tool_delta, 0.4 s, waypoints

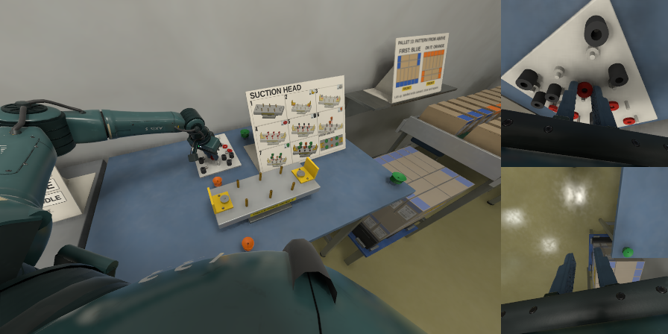R 480 177 165, 0 100 0, -58 0 82, 29. L -156 465 511, 10 95 30, -91 -3 41, 22. Base. Head 15 46. Camera 1339, 0 72 69, 100 0 0

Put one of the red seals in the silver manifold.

R500500500 L478459426501509499478
